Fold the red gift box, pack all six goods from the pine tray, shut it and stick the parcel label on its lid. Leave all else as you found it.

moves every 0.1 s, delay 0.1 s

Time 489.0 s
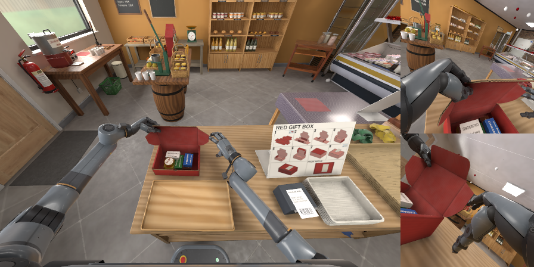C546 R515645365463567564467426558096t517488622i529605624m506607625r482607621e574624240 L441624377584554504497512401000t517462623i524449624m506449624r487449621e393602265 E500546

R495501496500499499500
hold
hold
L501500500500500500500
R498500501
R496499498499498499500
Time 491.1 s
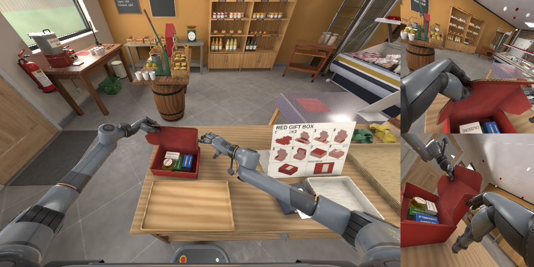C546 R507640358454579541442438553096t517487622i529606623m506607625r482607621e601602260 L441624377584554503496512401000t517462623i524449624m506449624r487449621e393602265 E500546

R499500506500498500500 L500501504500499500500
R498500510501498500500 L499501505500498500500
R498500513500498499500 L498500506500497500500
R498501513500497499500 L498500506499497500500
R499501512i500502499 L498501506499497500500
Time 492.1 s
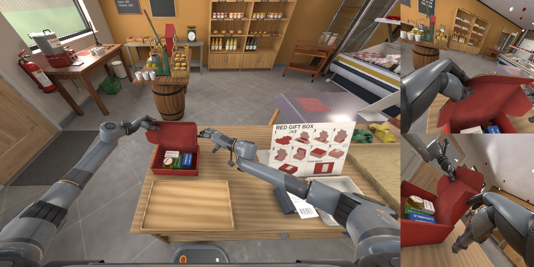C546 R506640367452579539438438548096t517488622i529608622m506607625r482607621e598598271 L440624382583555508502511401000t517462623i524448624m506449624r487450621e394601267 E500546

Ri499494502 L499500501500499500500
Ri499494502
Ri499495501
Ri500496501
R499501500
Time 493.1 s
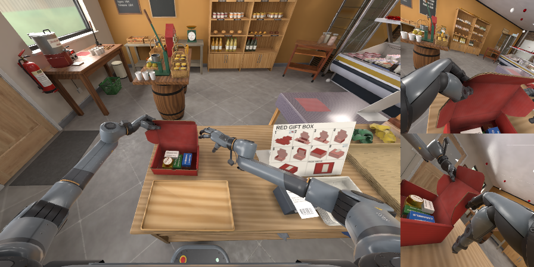C546 R506640367452579538438439548096t517487622i528595626m506607625r482607621e599597271 L440624383584554509503512401000t517463623i524448625m506449625r487450621e394601267 E500546

R499500493i500502499 L499500499t500501499i500498499m500498499r500498500
R499500494i500502500 L494497497499501500500t500501500i500498500m500497500r500497500
R499500494i500503499 L487492495498503500500t500504500i501493500m500493500r499492500
R499500494i500503499 L481488494497504500500t500511500i501488500m500487500r499487500
R499500495 L477486494497504500500t499518500i502484500m500486500r498483500
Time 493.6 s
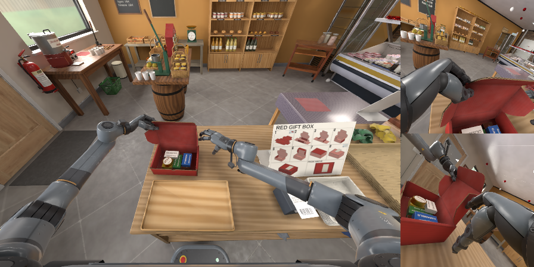C546 R506641364452579538437439548096t517487622i528594626m506607625r482607621e600598269 L436622381584555506500510400008t517468623i524443625m506443624r487444620e392598267 E500546

R499500494i500504499 L475487496497504500500t499521499i502482500m500484500r498482501
R499499494 L475491500498504500500i501486500m500485500
R499499496i500503500 L476499507499503500500t500505500r499490500
L477507512499502500500t500499501
L485516512500502500500
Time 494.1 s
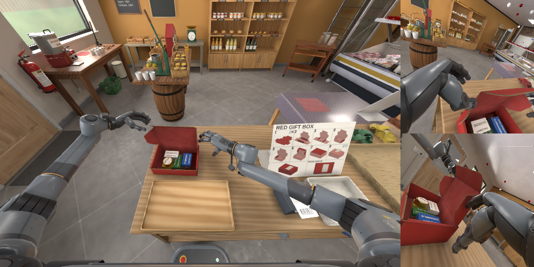C546 R505640361452579538437439548096t517487622i528596625m506607625r482607621e600599267 L424618381584555499494506400050t517489623i526422625m506422624r485424621e390594271 E500546

Ri500501500 L494523510500502500500i500499500
L502524502500502500500
Ri500502499 L508522495
L508519492500501501500
L506512494
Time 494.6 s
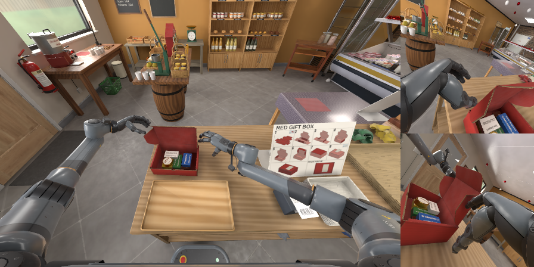C546 R505641361452579538437438548096t517487622i528596626m506607625r482607621e600599267 L421629384584554495491506401049t517486624i527421624m506421624r484420621e396595278 E500546

Ri500500501 L503506497
hold
Ri500502500 L500500500
Ri500504498
Ri501506498 L500500499
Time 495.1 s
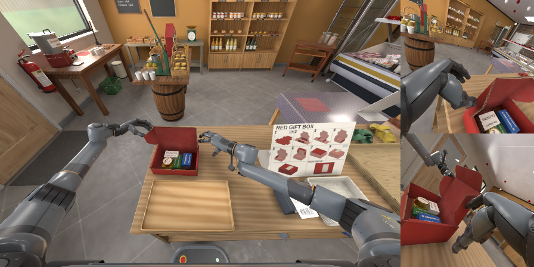C546 R505641361452579538437439548096t517487622i528595627m506607625r482607621e600599267 L423632382584555495490506401049t517486624i527421624m506421624r484420621e397596277 E500546

Ri501507498 L500499495502501500500
Ri501505499 L501499492504501500500
Ri500504499 L504498490504503500500
L507498489503505500500
R499500499 L510498490502507500500
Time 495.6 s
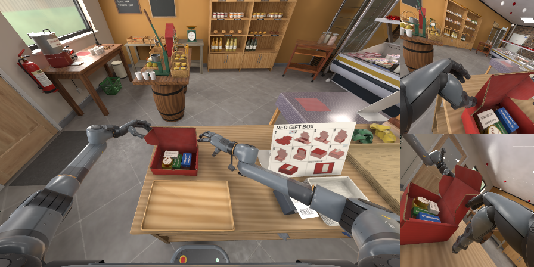C546 R505641361452579538437439548096t517487622i528600625m506607625r482607621e600599267 L424632379583555495488510401049t516486624i527421624m506421624r484420621e396598273 E500546

R498500499i500502499 L512498493501508500500
R498499499 L514498495500510501500
R497499499 L515498496500511501500
R497499499i500502500 L514498496500511501500t502501499
R497499499i500501500 L513498497500510501500t502500499
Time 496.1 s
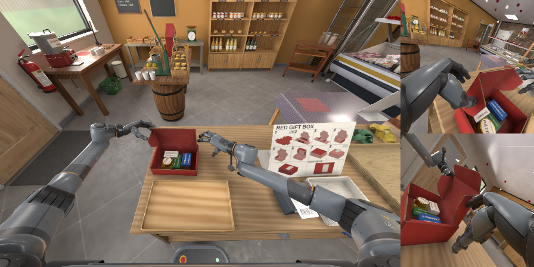C546 R505640361452579538437439548096t517487622i528599625m506607625r482607621e600599267 L430631375581556483471512405049t516486624i527421624m506421624r484420621e397597276 E500546

R497499498 L511498498500508501500t502501500
R497499498i500501500 L508498499500506501500
Ri500501500 L504498499500504501500t503499501
Ri500501500
hold
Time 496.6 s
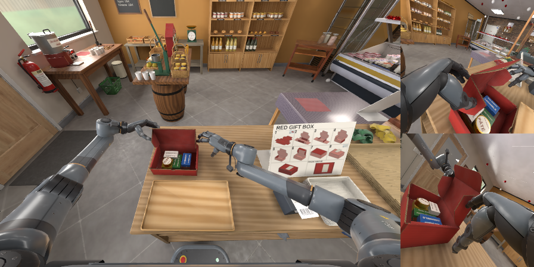C546 R504640360452579538437439548096t517487622i528597626m506607625r482607621e600599267 L435630374576558472458512410050t516488623i527421624m506421624r484420621e400594282 E500546

Ri500502499
L501500499t502498500
R500500497i500503499 L501500497501499500500
R500501495 L501501495504499500500
R499502493i500502500 L501501491506500499500t502498500
R499503492 L501502489508500499500t502498500
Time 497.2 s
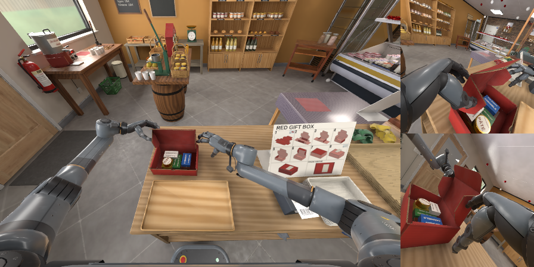C546 R504640359452579538437439548096t517487622i528598625m506607625r482607621e600600266 L435630373576559473458514410049t517487624i527421624m506421624r484420621e399595280 E500546

R499504491i500501500 L500503488509500500500
R498505490 L500504487510500500500
R498506490 L500505487510500499500e499514480
R499506490 L500506487510500499500e501514481
R499506490 L501506489509500499500
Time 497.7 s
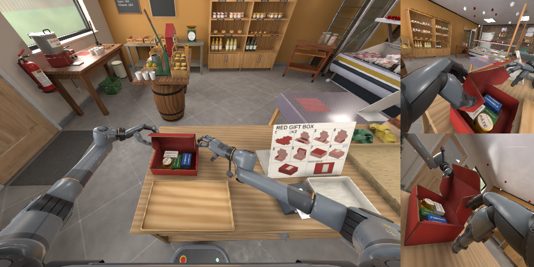C546 R503643354452579538438438548096t517487622i528597626m506607625r482607621e600603261 L435632367577562485458531415048t518485623i527420624m506421624r484420621e396602268 E500546

R499506491i500502499 L501506490509500499500
R500506493 L500506492509500499500t500501500
R500506494 L500505493507500500500i500501500
R500505495i500500501 L500504495505500500500
R499503496i500499501 L500503497504500500500i500502500
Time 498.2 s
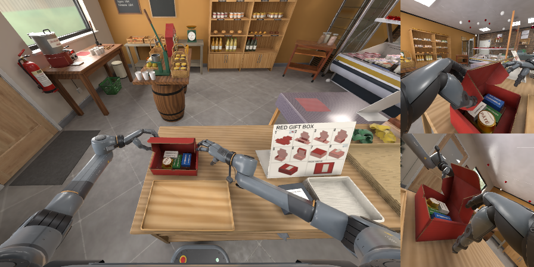C546 R503646350452579538437439548096t517487622i528598625m506607625r482607621e600605258 L435635363577563494458544421049t518485623i527419625m506421624r484420621e397606263 E500546

Ri500500499 Lt500501501
Ri500502499 L501501499t499501501i500503501
hold
Ri500501500 Li500503500
Ri500501500
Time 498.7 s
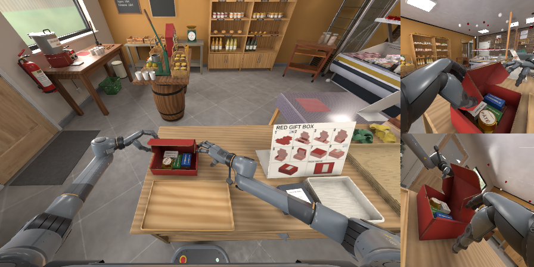C546 R503647349452579538437439548096t517487622i528597625m506607625r482607621e599605257 L435636362577563497458547422050t517487624i527420625m506421624r484420621e397607262 E500546

R500500500
R500501499499500500500 L500502498502500500500t500500499r500502500
R500502498498500499500i500503499 L500503496504500500500t500495499i500504499m500501500r501506500
R500503497498500498500 L500505495506500499500t501490498i500506499m500502500
R500505496498500497500 L500506494508500499500t501490499i499507499m500503500
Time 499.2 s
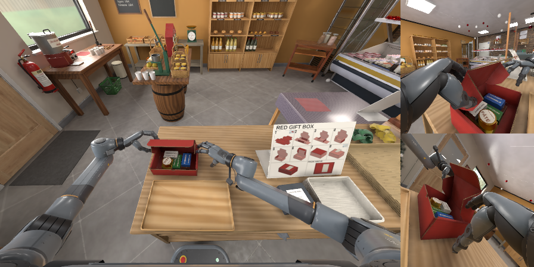C546 R503648349452580537437440549096t517487622i528596626m506607625r482607621e600605258 L435636361577563498458549423050t516487624i527420625m506421624r485422621e398607261 E500546

R500506496498500496500i500501500 L500507493509500500500r500502500
R500506496497500496500i500500501 L500507493510500500500t501497500r500502500
R499507496497500496500 L500508492510500500500t501500500i500505500
R499507496497500496500i500502499 L500508493510500500500t500502500i500504500
R500507496497500496500i500503498 L500509493509500499500
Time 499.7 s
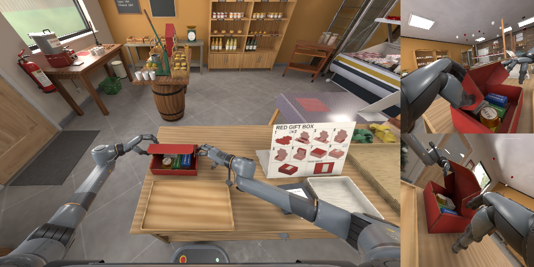C546 R503651347458584533433446551096t517487622i528596626m506607625r482607621e601602260 L435640358578562509459562433042t517481623i526421624m506424624r485427621e400611256 E500546

R500506496497500496500i501505498 L500508493509500499500t500502500i500503500m500499500
R500506496497500497500i501509497 L500508494508500500500i500502500
R500505498498500497500i501511496 L500507495507500500500
R500504498i501513496 L500505496506500500500
R500502499499499499500i501513495 L500504498504500500500t501501501
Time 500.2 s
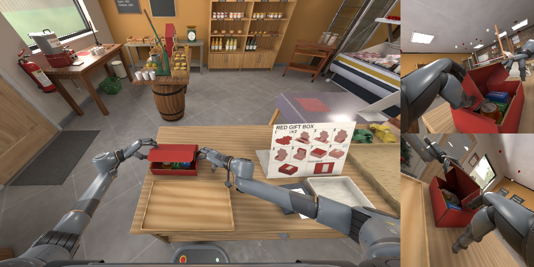C546 R503655345464589529430453554096t517487622i528597626m506607625r482607621e602599263 L435644355578559520459572444045t516483623i527421625m506423624r485428621e403614253 E500546

Ri501512495
R499500500i501509496
Ri501509496 Lt501501500
hold
hold
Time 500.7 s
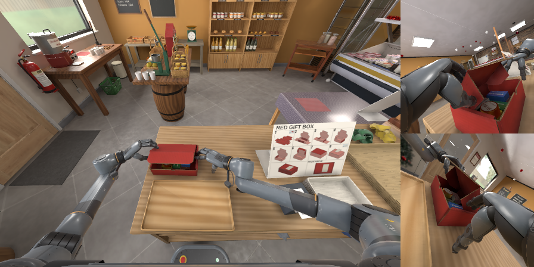C546 R503656344464589528429455554096t517487622i529605624m506607625r482607621e603598264 L435644355578558522459574447046t516484624i527420625m506423624r485428621e404615253 E500546

hold
R501498500500501500500
R508493500500502500500
R514488500500504499500
R511480500499508499500 L501501499
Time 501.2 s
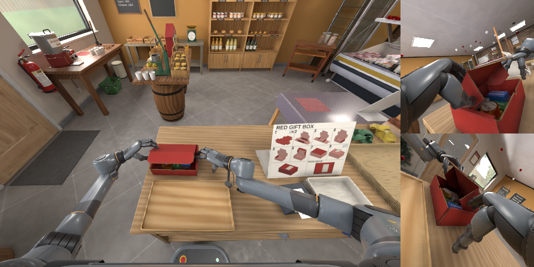C546 R505654344465589528430455555096t517487622i529607623m506607625r482607621e604597263 L435644355578558522459574447047t516485623i527420625m506423624r485428621e404615253 E500546

R505475500497512499500i500502499e507493496
R500472500497514499500i500499501e504494500
R497470500498515498500i500498501e501498501
R496469499497515498500
R494470500497515499500
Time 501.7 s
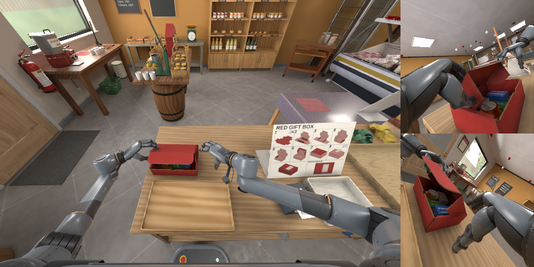C546 R507639344475591532445459573096t517488622i529607623m506607625r482607621e607595262 L435645354578558522459574447047t516485623i527420625m506423624r485428621e404615253 E500546

R485475502498514498500
R475479504498513498500
R469480505498513498500
R467480505498513498500
R467481504498513499500e458511530
